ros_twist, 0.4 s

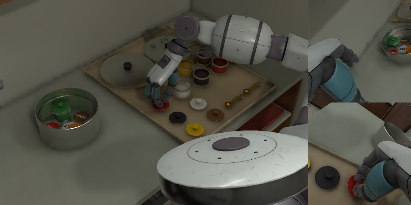R 588 -506 43, 0 0 -100, 38 93 0, 6, tips 22 45 153, 30 72 154, 6 72 155. L 806 6 264, 0 1 -100, -71 70 0, 119, tips 21 14 152, 30 -130 154, 6 -130 154. Base. Camera 23 497 1047, 38 -64 -66, -86 -51 0

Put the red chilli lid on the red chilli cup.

right_twist: {linear: {x: -0.004, y: -0.019, z: 0.092}, angular: {x: 0.00, y: 0.00, z: -0.05}}
right_gripper: {position: 0.000}
right_thumb: {thumb_x: 0.000, thumb_y: 0.000, thumb_z: 0.000}
right_index: {index_x: 0.000, index_y: 0.000, index_z: 0.000}
right_middle: {middle_x: 0.000, middle_y: 0.000, middle_z: 0.000}
left_twist: {linear: {x: 0.000, y: 0.000, z: 0.000}, angular: {x: 0.00, y: 0.00, z: 0.00}}
left_gripper: {position: 0.119}
left_thumb: {thumb_x: 0.000, thumb_y: 0.000, thumb_z: 0.000}
left_index: {index_x: 0.000, index_y: 0.000, index_z: 0.000}
left_middle: {middle_x: 0.000, middle_y: 0.000, middle_z: 0.000}
cmd_vel: {linear: {x: 0.000, y: 0.000}, angular: {z: 0.000}}
